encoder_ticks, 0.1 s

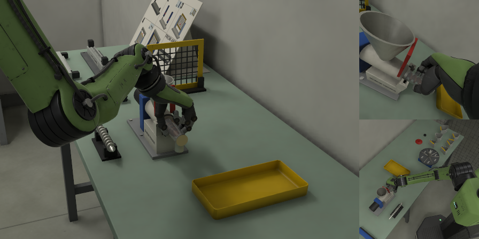R joints -5 30 100 -71 57, 446 -397 87, 2 0 -100, 67 -74 1, 24, tips 15 25 124, 24 64 125, 6 65 125, -10 41 60. Torso joints 887. Camera -498 -746 615, 84 30 -45, 34 -94 1
1997,2393,3186,1236,2699,24,15,25,124,24,64,125,6,65,125,-10,41,60,887

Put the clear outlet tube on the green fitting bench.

1997,2393,3188,1235,2699,10,16,44,118,23,56,122,5,56,121,-10,42,57,887
